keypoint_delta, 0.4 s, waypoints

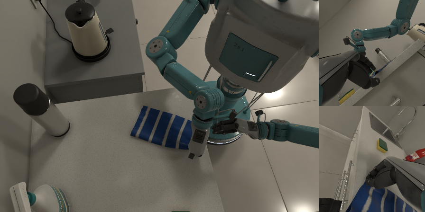R 154 824 221, 6 100 3, -35 5 -94, 0, tips 15 40 125, 21 51 126, 4 50 125. L 238 832 299, -84 55 -4, 55 84 3, 26, tips 15 -26 124, 21 -67 125, 4 -67 125. Camera 1749, 2 90 43, 100 -3 0

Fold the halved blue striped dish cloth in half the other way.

R502501499499499500499499500t506541476i496473485m501487492 L500500500502504499497497499t500500500
